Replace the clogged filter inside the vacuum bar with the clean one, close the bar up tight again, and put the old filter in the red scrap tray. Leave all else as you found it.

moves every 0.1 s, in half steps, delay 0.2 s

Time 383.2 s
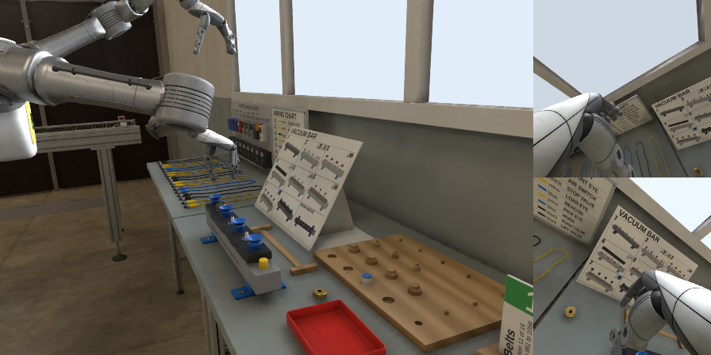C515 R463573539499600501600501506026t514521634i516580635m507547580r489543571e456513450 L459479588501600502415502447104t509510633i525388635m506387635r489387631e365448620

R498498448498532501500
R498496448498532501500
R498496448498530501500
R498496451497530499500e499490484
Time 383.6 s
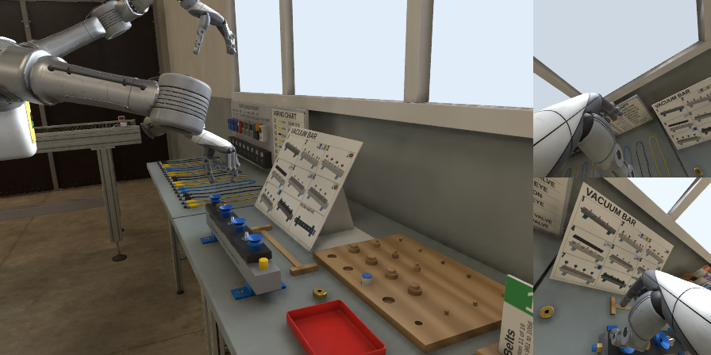C515 R463573528499600501598501483026t514521634i516580635m507547580r489543571e455513445 L459479588501600502415502447104t509510633i525388635m506387635r489387631e365448620

R499500452497528499500e503474486
R499500457497526499500e503474486
R500500458500522500500
R497500461500520500500
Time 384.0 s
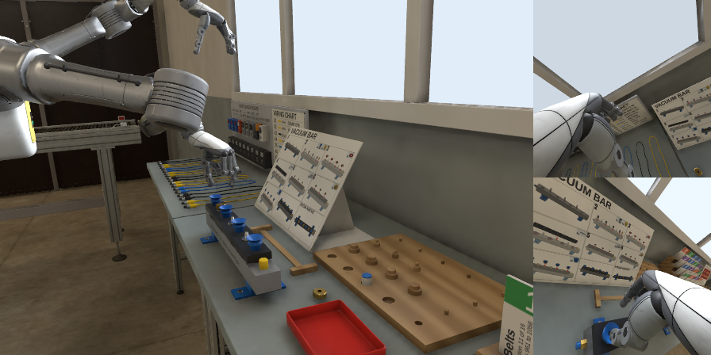C515 R464572518500600501593501463026t514521634i516580635m507547580r489543571e455510440 L459479588501600502415502447104t509510633i525388635m506387635r489387631e365448620

R498504462498518501500
R497506468498514501500
R496508473498510501500
R495510479499506498500
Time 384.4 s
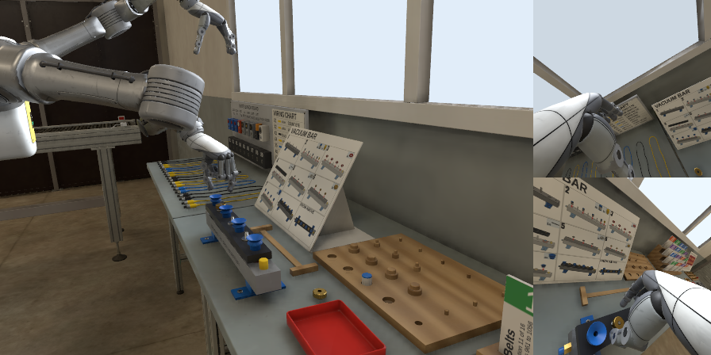C515 R464574511499600501588501452026t514521634i516580635m507547580r489543571e453510435 L459479588501600502415502447104t509510633i525388635m506387635r489387631e365448620

R497510485
R496512491
R497510495
R497506499
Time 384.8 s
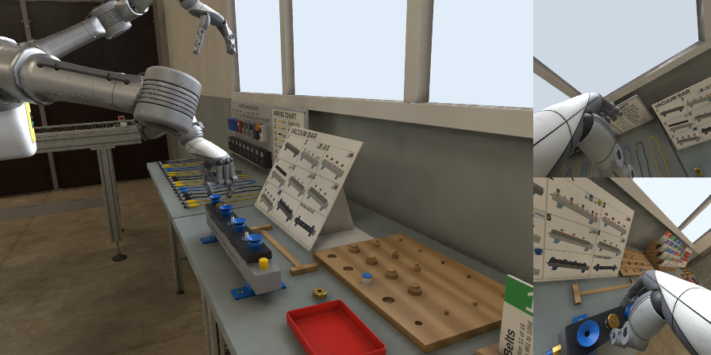C515 R463576507500600500586501450026t514521634i516580635m507547580r489543571e452511433 L459479588501600502415502447104t509510633i525388635m506387635r489387631e365448620

R496502501
R496500501
hold
hold
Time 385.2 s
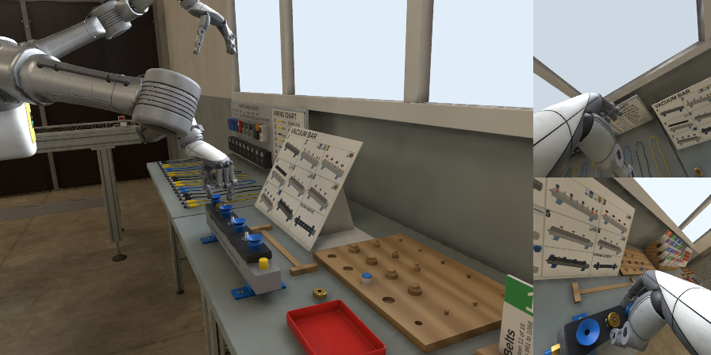C515 R463577507500600500587501450026t514521634i516580635m507547580r489543571e452511433 L459479588501600502415502447104t509510633i525388635m506387635r489387631e365448620

R497502499
R497508499t500505499i500496499m500500499r500500499e503500505
R497514499t500501500i500499500m499500500r501500500
R498516501t500501500i500499500
R498518501t500505500i500496500m500500499r500500499
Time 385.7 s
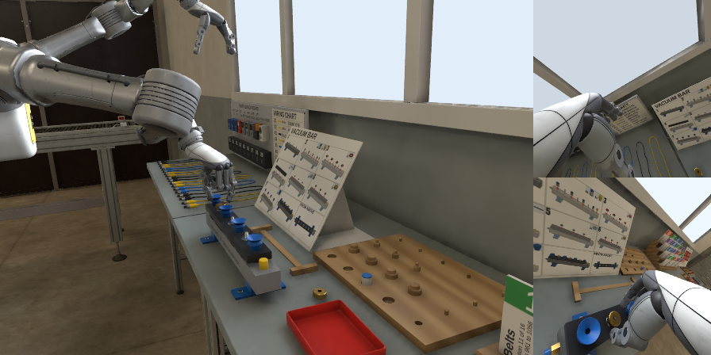C515 R463579507500600500587500450022t514524634i516578635m507547580r489543571e452512433 L459479588501600502415502447104t509510633i525388635m506387635r489387631e365449619

R497518499t500499500i499500500m501500500r499500500
R497514499t500504500i500496500m500500499
R496510501t500498500i500501500m500500501r500500501
hold
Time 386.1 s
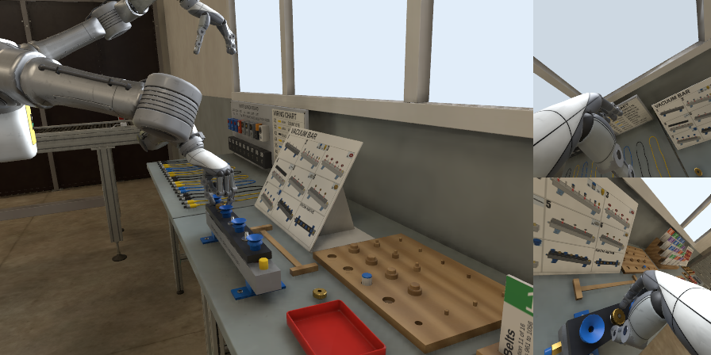C515 R463583507500600500587501450021t514525634i516577635m507547580r489543571e452514433 L459479588501600502415502447104t509510633i525388635m506387635r489387631e365449619

hold
R498498501
hold
Rt500501500
R497498499t501504500i500496500
hold
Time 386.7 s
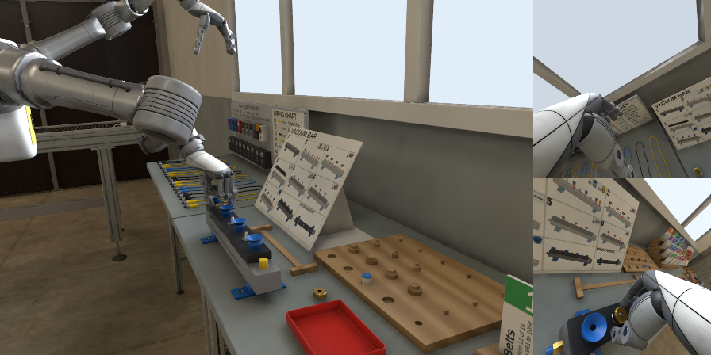C515 R463584507500600500587501450022t514524634i516577635m507547580r489543571e452515433 L459479588501600502415502447104t509510633i525388635m506387635r489387631e365449619

Rt501504500
Rt501503500i500496500
hold
Rt501503500i500496500
Ri499501500
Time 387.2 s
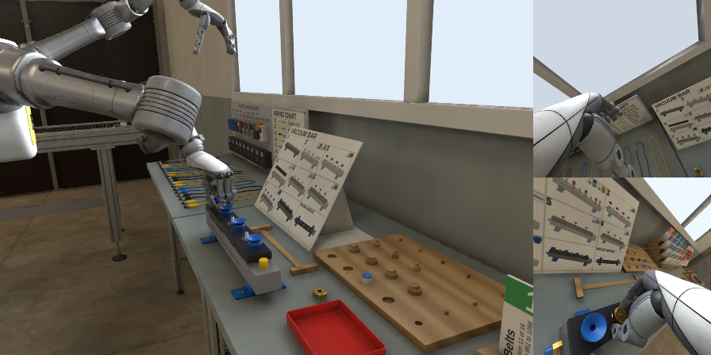C515 R463584507500600500587501450013t515530634i517573635m507547580r489543571e452515433 L459479588501600502415502447104t509510633i525388635m506387635r489387631e365449619

Rt501503501i500502500
hold
R497498499500498500500t500499500i500499500
R497498499500486500500t501506498i501491498m500500499r500500499
R497498499500472500500t501514495i502483495m500500496r500500497
R497498499500452500500t502521493i503478493
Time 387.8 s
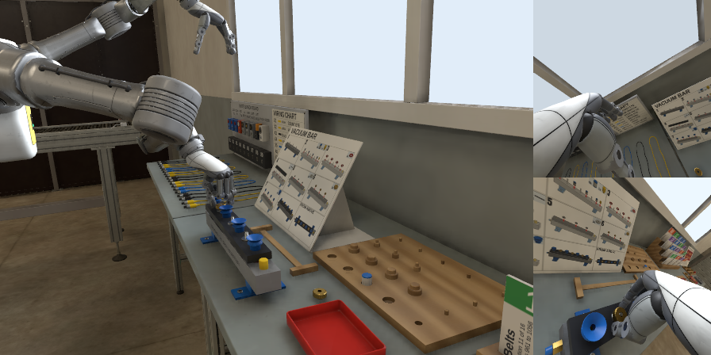C515 R463584507499600500588501453012t515532634i517573635m507547580r489543571e452514432 L459479588501600502415502447104t509510633i525388635m506387635r489387631e365449619

R497496499500436500500t502520494m500500496r500500497e486464451
R497496499502424499500t501519494m500500497r500500497
R497496499503414501500t502520494m500500497r500500497
R497496499503406501500t502520493i503481494m500500497r500500497
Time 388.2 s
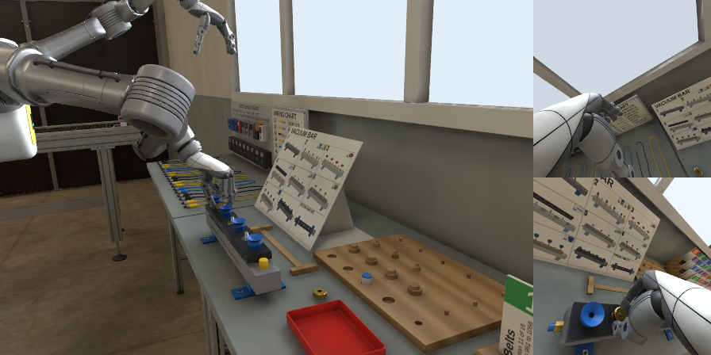C515 R463584506499600499600501492010t516533634i516570635m507547575r489544567e449508423 L459478588501600502415502447104t509510633i525388635m506387635r489387631e365448620

R497496499503404501500t501520493m500500497r500501497e467442435
R497496502503404501500t501520493m500500497r500501497
R497496502503408501500t501520494m500500497r500501497
R497496502503416501500t501520494m500500497
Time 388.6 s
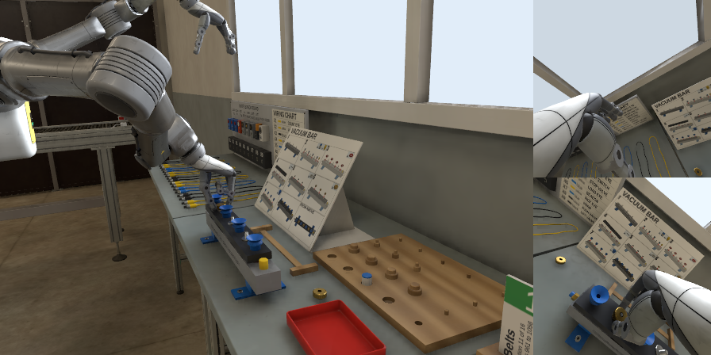C515 R463584506499600499583501556009t516533634i516571635m507547571r489544563e443497410 L459479588501600502415502447104t509510633i525388635m506387635r489387631e365448620

R497496502503426501500t501520494m500501498r500501498
R497498502501442502500t501520493
R497498502501458502500t501520493m500502499r500502499
R497498502501478502500t501521493m500501499
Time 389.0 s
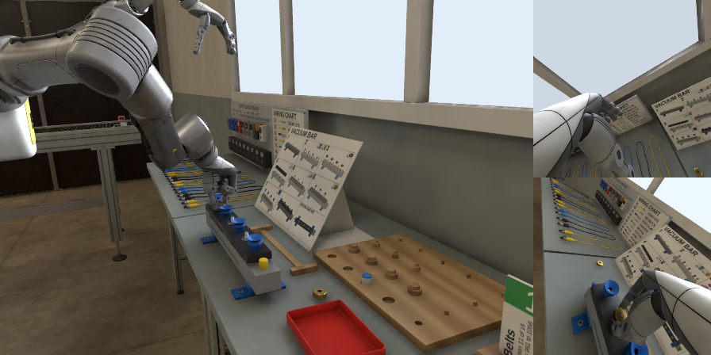C515 R463584506500600499544501590010t516533634i516570635m507548568r489545561e441489407 L459479588501600502415502447104t509510633i525388635m506387635r489387631e365449620

Rt501521493
R497498502500500500500t502521493
Rt501521493
Rt501516495i502486496
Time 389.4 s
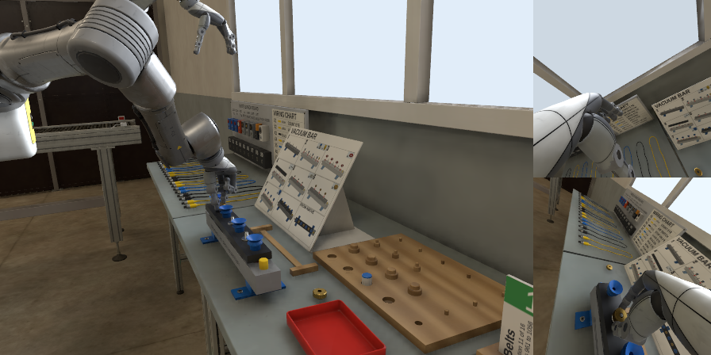C515 R463584506500600499534501594011t516532634i516570635m507549568r489547560e441487408 L459479588501600502415502447104t509510633i525388635m506387635r489387631e365448620

Rt500506499i500495499
Rt500499500i500501500
hold
Ri500501500
Rt500500499i500501500
Rt500498500i500503500
Rt499497500i500504500
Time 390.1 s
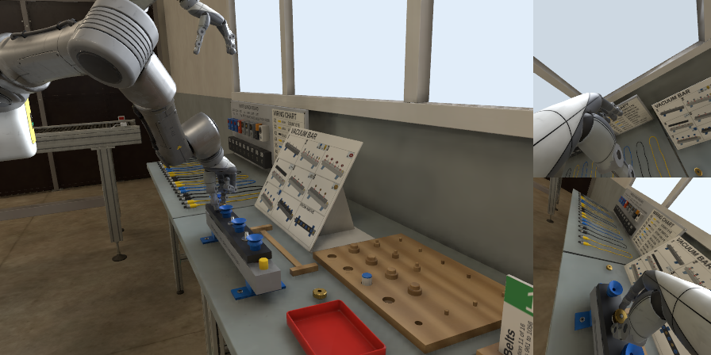C515 R463584506499600499535501594015t515529634i516572635m507549568r489547560e441487408 L459479588501600502415502447104t509510633i525388635m506387635r489387631e365448620

Ri500502500
Rt499497500i500501500m500499503r500499503
R497498499500502500500i500501500m500499506r500499505
R496498501500514500500m500499506r500499506
R496498501500530500500i500502500m499500507r500499506e499520498
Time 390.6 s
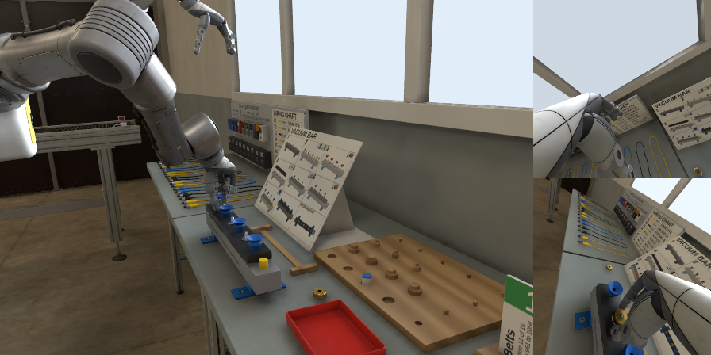C515 R463584506499600499535501594019t515526634i516575635m507548569r489546562e441487408 L459479588501600502415502447104t509510633i525388635m506387635r489387631e365448620

R496498501500548500500m499500506r500499505
R497498499499562498500m500500502r500498504
R498498501499576498500m500500502
R497498502501586497500m500500502
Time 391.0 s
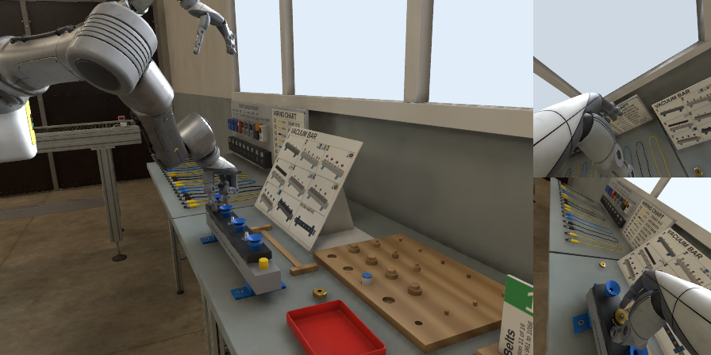C515 R463584506499600499557501582021t514525634i516577635m506547577r489545569e441493407 L459479588501600502415502447104t509510633i525388635m506387635r489387631e365449619

R496498501501594497500r500500501e529554548
R496498501499596498500m500500502
R497498502497594499500
R495500503497592499500e535554583
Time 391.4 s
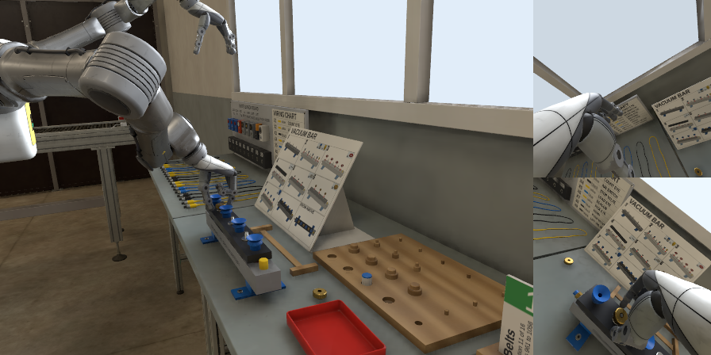C515 R463584506499600501594501534021t514525634i516577635m507547579r489544571e445503414 L459478588501600502415502447104t509510633i525388635m506387635r489387631e365448620

R497498502497584499500
R497498502497572499500
R496498501496556501500
R496498501496542501500
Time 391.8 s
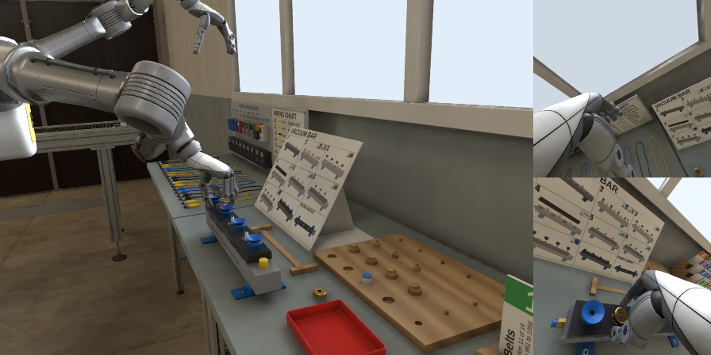C515 R463584507499600502596501473021t514525634i516577635m507547580r489544571e450512428 L459479588501600502415502447104t509510633i525388635m506387635r489387631e365448620

R497498499497524499500
hold
hold
hold
